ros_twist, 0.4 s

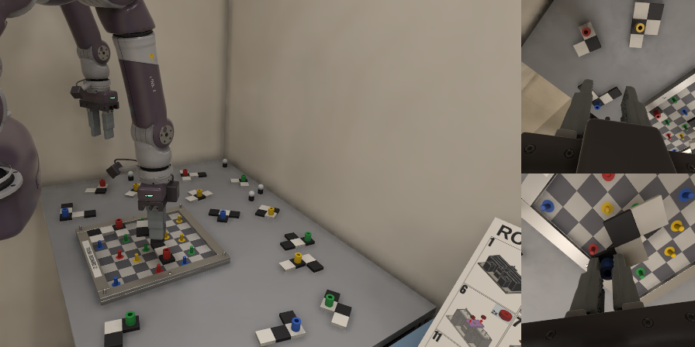R 349 -62 97, 0 -1 -100, 54 84 -1, 15. L 333 348 202, 0 0 -100, 57 -82 0, 36. Base. Camera 132 -739 533, 53 75 -39, 83 -55 7

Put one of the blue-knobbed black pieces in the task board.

right_twist: {linear: {x: 0.028, y: 0.176, z: -0.013}, angular: {x: -0.01, y: 0.00, z: 0.46}}
right_gripper: {position: 0.000}
left_twist: {linear: {x: 0.000, y: 0.001, z: 0.000}, angular: {x: 0.00, y: 0.00, z: 0.00}}
left_gripper: {position: 0.036}
cmd_vel: {linear: {x: 0.000, y: 0.000}, angular: {z: 0.000}}
